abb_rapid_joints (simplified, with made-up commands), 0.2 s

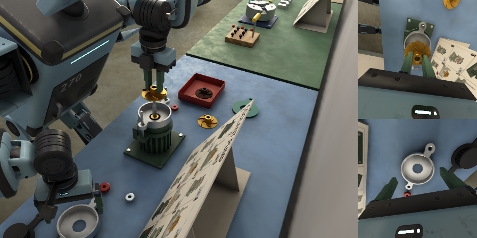R joints 117 79 -88 126 -91 90 96, 400 -370 66, 1 0 -100, -75 -66 -1, 110. L joints 143 10 -87 97 114 -94 -1, 414 -23 233, -1 0 -100, 100 2 -1, 25. Torso joints 367. Base. Camera 793 -614 707, -34 68 -65, 88 47 3
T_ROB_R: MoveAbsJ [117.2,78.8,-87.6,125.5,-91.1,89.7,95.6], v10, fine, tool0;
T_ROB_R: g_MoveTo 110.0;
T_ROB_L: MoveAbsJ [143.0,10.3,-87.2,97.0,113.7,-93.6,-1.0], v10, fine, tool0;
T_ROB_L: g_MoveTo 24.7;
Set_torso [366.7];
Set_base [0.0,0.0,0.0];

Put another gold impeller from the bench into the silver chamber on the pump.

T_ROB_R: MoveAbsJ [116.8,78.8,-87.8,125.5,-91.5,89.2,95.6], v20, fine, tool0;
T_ROB_L: MoveAbsJ [142.7,10.3,-87.4,97.3,113.4,-93.4,-0.9], v20, fine, tool0;
T_ROB_L: g_MoveTo 0.0;
Set_base [0.0,-0.1,0.0];
